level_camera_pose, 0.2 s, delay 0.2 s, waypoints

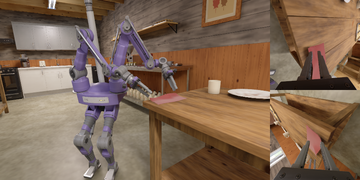R 83 223 918, 75 62 -22, -34 66 67, 37. L 284 217 1028, 28 78 -56, 35 -63 -69, 17. Camera 1021, -1 21 98, 100 4 0
R521556479575562478466566567037 L571554507528578444535437431017

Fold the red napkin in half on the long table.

R516550479573567484463558573055 L565552504525584451538445425017
